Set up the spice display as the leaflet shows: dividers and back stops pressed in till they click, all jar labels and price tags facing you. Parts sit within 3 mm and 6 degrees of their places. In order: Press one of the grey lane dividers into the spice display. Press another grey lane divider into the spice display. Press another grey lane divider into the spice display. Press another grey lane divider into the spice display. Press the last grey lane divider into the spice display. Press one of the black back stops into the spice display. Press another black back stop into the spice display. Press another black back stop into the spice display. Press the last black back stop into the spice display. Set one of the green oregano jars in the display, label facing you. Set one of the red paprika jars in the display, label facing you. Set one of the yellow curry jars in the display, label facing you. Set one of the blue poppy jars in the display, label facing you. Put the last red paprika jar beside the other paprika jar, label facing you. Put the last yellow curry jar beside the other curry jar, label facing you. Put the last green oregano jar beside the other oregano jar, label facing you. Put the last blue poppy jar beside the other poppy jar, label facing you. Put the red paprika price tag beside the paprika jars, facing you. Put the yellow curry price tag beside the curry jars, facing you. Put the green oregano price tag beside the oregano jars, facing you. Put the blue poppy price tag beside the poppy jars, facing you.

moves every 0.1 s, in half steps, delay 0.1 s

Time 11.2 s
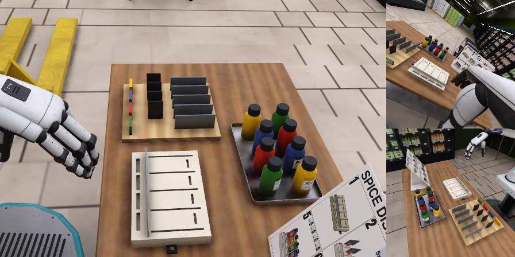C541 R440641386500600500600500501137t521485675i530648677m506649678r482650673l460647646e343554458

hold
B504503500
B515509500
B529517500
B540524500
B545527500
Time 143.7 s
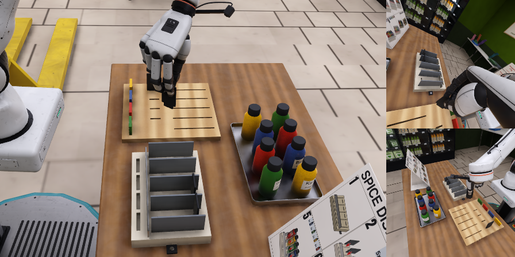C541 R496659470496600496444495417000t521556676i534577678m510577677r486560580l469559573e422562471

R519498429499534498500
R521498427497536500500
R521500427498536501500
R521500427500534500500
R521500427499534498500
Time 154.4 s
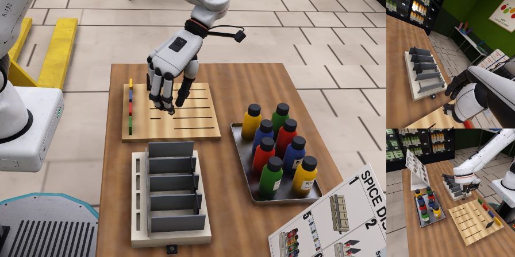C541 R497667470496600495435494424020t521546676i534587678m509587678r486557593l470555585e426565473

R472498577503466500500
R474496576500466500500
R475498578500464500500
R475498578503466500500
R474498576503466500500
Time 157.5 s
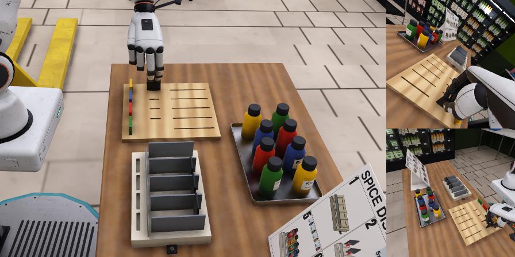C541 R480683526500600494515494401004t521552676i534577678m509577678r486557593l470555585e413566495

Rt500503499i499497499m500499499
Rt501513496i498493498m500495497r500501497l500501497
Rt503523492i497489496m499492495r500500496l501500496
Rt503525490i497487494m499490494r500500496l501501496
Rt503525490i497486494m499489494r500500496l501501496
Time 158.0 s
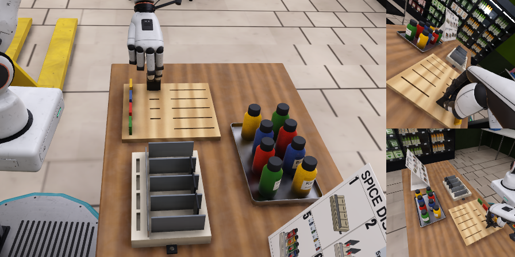C541 R480684525500600494515494401000t521555676i534575678m508575677r486557590l470556581e413566495

Ri497485494m499489495r500500496
Rr500501496l500501497
Rr500501496l500501497
hold
Rr500501496l500501497
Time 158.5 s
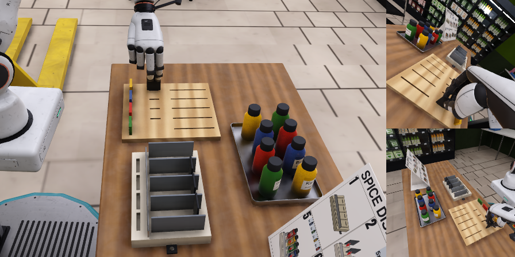C541 R480683525500600494515494401000t522554676i535575678m508575677r486558584l470558576e413566495

hold
Rr499501497l500501497
R499494498
R499484498m500490495r499502498l500501499
R499472498
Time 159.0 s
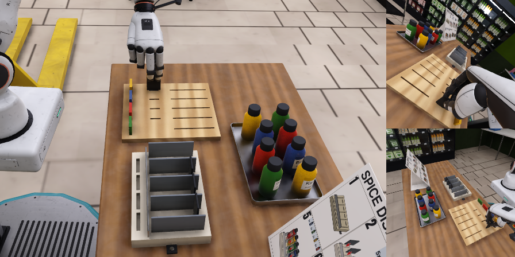C541 R480682525500600494515494401000t522554676i535575678m508575677r486559580l469559572e412566495

R500464500
R499456498
R499448498
R498440494500502500500
R501436484500506500500
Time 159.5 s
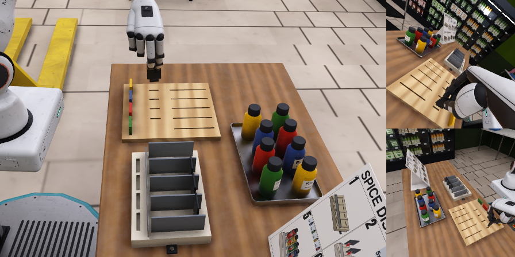C541 R480670525500600495515495401000t522554676i535574678m509575677r485560580l469560572e409563490

R507438470500514500500
R518450450498526501500
R523468436498534501500
R523486431498536501500
R522498429498536501500
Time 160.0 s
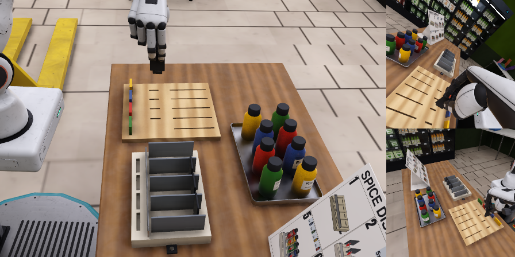C541 R485658513499600495491495401000t522554676i535574678m509575677r485560580l469560572e411561484

R523500426499536498500
R523500426499536498500
R519500429498536501500
R521500430498536501500
R522500429498534501500
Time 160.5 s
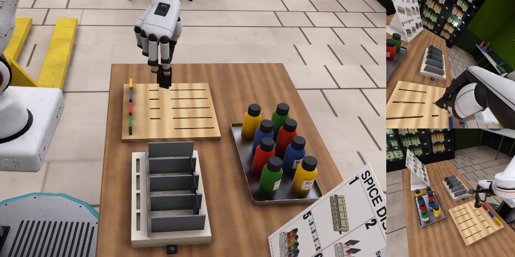C541 R491659494497600496458495409000t522554676i535574678m509575677r485560580l469560572e418562479

R522500429500534500500
R524500428499536498500
R521498427497536500500
R521498427497534500500
R521498430500534500500
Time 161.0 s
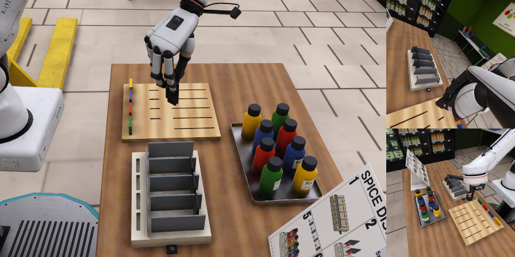C541 R498659473496600496428494430000t522554676i535574678m509575677r485560580l469560572e426565473

R522498429500536500500
R521500430500534500500
R521500430499534498500
R521498430499534498500
R519498429500536500500
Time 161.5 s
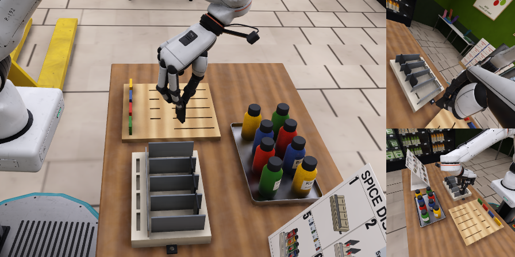C541 R504659456495600498411494455000t522554676i535574678m509575677r485560580l469560572e435570465

R517500433500532500500
R518500437499530498500
R517504445499528498500i495485494m499490495r500501499
R515514449499526498500
R511528465500516500500
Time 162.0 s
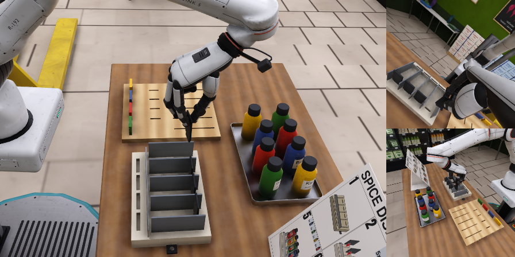C541 R509660440494600500402494482000t521554676i534574678m509575677r486561579l469560572e443577456

R504540485500508500500
R498546497
R497542500
R497536500499498498500
R498528501
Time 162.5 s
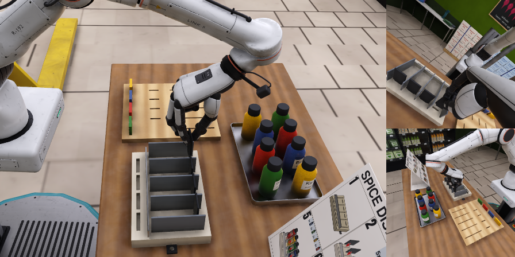C541 R509672438494600499401494485000t521554676i534574678m509575677r486561579l469560572e447581454

R498520501
R499516498
R499510498
hold
R497498500
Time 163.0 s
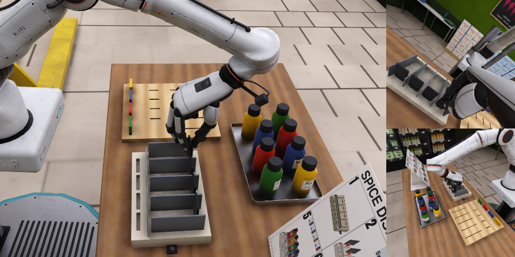C541 R509676438494600499401494485000t521554676i534574678m509575677r486561579l469560572e447582454

hold
hold
Rt504525490
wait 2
R496500501502508499500
R494502499502514499500
R494504499500510500500
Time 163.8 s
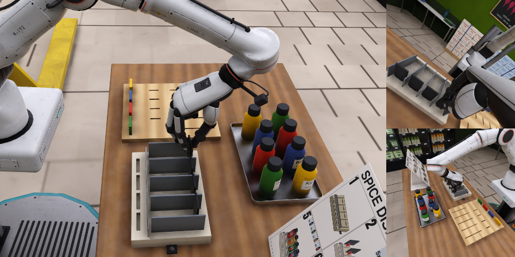C541 R509676438494600500401495489000t521554676i534574678m509575677r486561579l469560572e447581453

R497504500
hold
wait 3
R497498500
hold
hold
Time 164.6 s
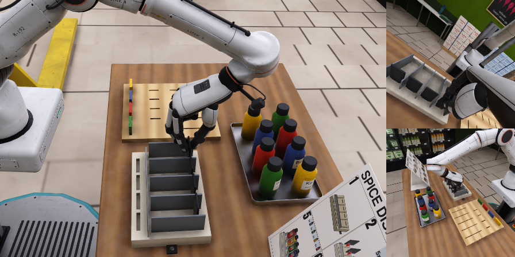C541 R509677438494600500401494491000t521554676i534574678m509575677r486561579l469560572e448582453

hold
R497500500502502499500
R497502500
R496502498500500500500
R497502500
R497504500
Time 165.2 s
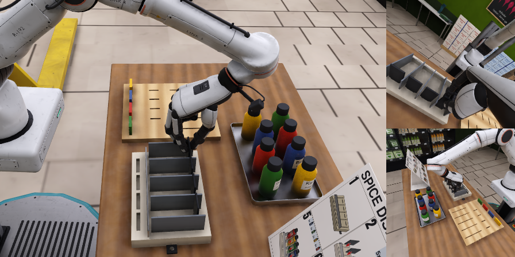C541 R509678438494600501400494492000t521554676i534574678m509575677r486561579l469560572e448582453

R497504500
R497504500
hold
hold
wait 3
R499502498
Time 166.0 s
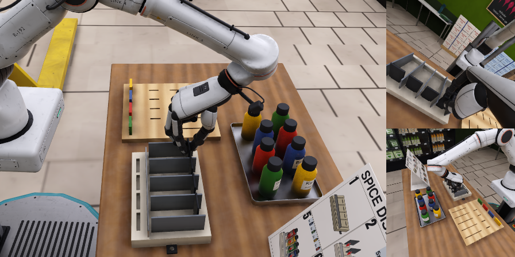C541 R509679438494600501400494492000t521554676i534574678m509575677r486561579l469560572e448582453

R500504500
R500506500
R497506500
R497506500
R497510500
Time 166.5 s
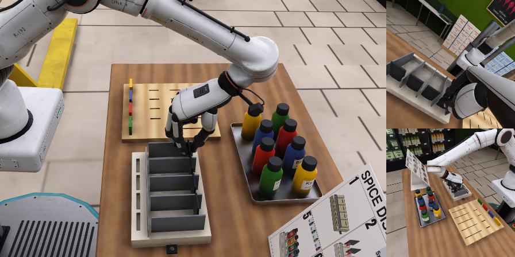C541 R509680438495600501400495492000t521554676i534574678m509575677r486561579l469560572e448583453

R497514500
R497516500
R497518500t503525491i496487495m499489495
R497520500
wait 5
R498516501
R497510500
R497506500
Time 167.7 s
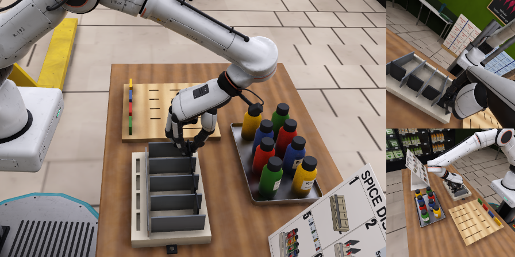C541 R509680438495600500400495492000t521555676i533574678m509575677r486561579l469560572e448583453

R497502500
R498498501
R497496500
R497496500
R498494501
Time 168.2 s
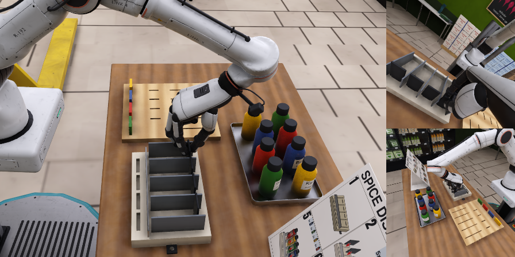C541 R509680438494600501400494492000t521554676i533574678m509575678r486561579l469560572e448583453

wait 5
Rt501513496i499493497m499494497
Rt499500500i500499500m500499500
Rt500499500i500501500m500501500
R497496500t500499500i499502500m500502500
Rt500499499i499502499m500502499
Rt500498500i500503500m500502500
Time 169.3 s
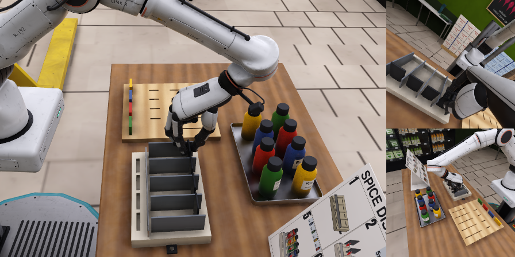C541 R509679438495600501400495492005t521552676i533577678m509578678r486561579l469560572e448582453

Rt500491500i500512500m500509500r500498505l501497503
Ri500510500l500498504
Rt501495500r500496506l501497508
Rt501501500r500499507l500499505
Ri501500500
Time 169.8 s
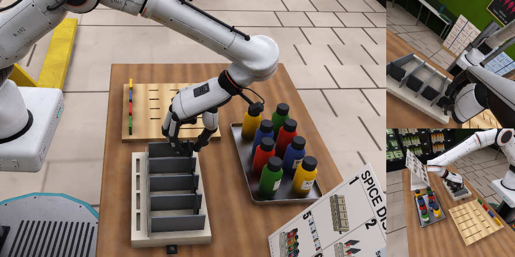C541 R509679438494600501400495492022t521544676i533588678m509587678r486557587l469556580e448582453

Rr500500506l501500502
Rr500500503l501500502
Rr500500503l501500502
Rr500500502l500500503
R498492501t500494500i500506500m500506500
R498482501t500488500i500511500m500512500l500499502
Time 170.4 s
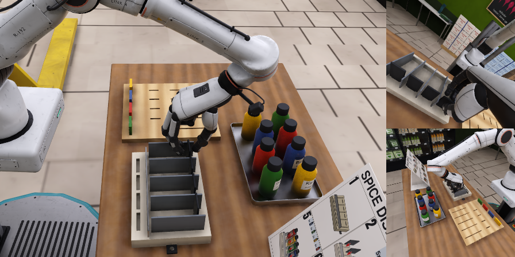C541 R509679438494600501400494492020t522546676i534588678m509587678r486557594l470556583e448582453

R497470500
R496462498
R499458498500496500500
R503456500500488500500
R504462502500480500500
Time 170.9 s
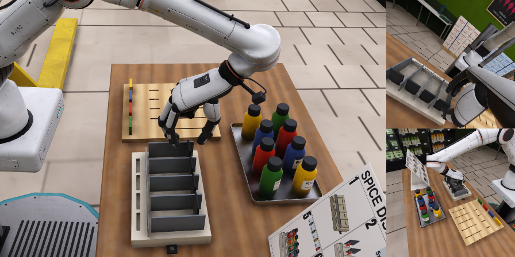C541 R509670438495600501401495490043t522534676i534598678m509599678r486557594l469555585e445579454

R506470505500474500500
R512478509498468501500
R517480513497466500500
R519484516499464498500
R521486515500464500500
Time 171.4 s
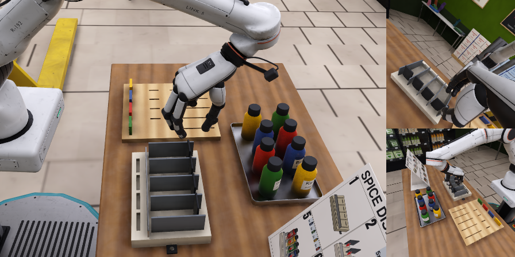C541 R513663440495600499407495463044t522534676i534598678m509599678r486557594l469555585e444577459

R523490515500464500500
R526492515499464498500
R525494517500464497500
R523496515500464497500
R525496517500462497500
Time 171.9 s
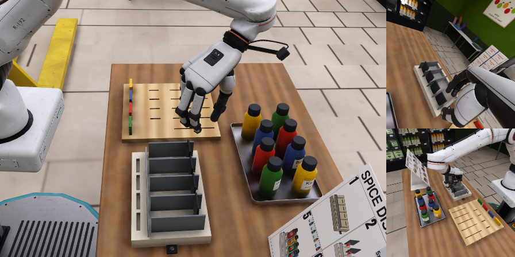C541 R520661445496600498426496433044t522534676i534598678m509599678r486557594l469555585e443577464

R526496518500462497500
R525496517500464497500
R526498515500464497500
R527498517500464497500
R527498517500464497500
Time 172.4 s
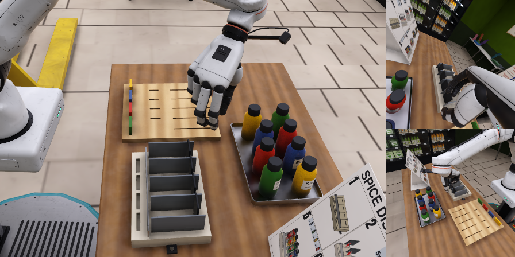C541 R528661450497600498456497410044t522534676i534598678m509599678r486557594l469555585e440575468

R526498518500464497500
R527498517500464497500
R527498517502464499500
R529500519502464499500
R529498519500464497500
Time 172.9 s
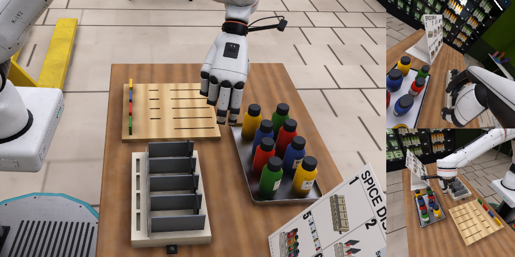C541 R537662455498600498489497401044t522534676i534598678m509599678r486557594l469555585e438573470

R530496517500462497500
R529496516503464498500
R529498516503464498500
R530498517500464497500
R531496519500464497500
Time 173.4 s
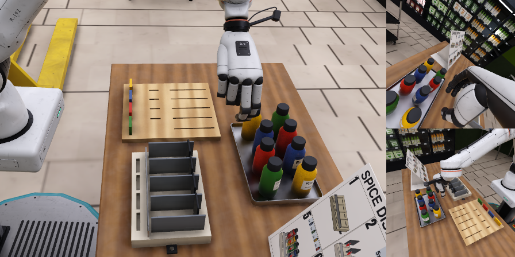C541 R545662460499600498524498403044t522534676i534598678m509599678r486557594l469555585e435571470

R533496521503464498500
R533496518503464498500
R534498520503464498500
R538498522503464498500
R538498522500464497500
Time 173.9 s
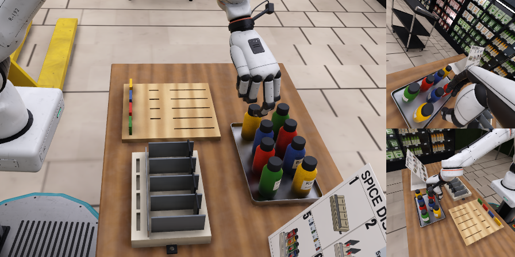C541 R554661466499600499553500415044t522534676i534598678m509599678r486557594l469555585e435571470

R538498522500464497500
R539498523503464498500
R541496522503468498500
R541498522503470498500
R545500524503474498500
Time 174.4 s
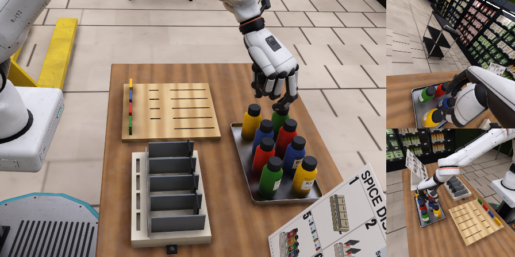C541 R566661473499600499578500437044t522534676i534598678m509599678r486557594l469555585e439574470

R545508524503480498500
R541516522502490499500
R530524517
R517532510
R507534502502500496500
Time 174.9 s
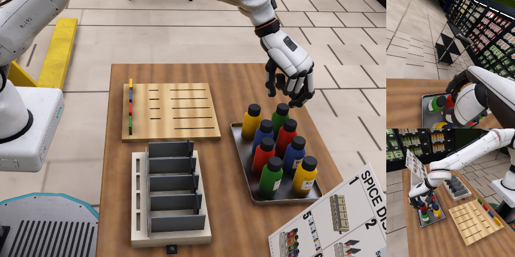C541 R576666479498600499585501447044t522534676i534598678m509599678r486557594l469555585e447582472

R499534498
R498526497
R498520497
R499510498
R499504498
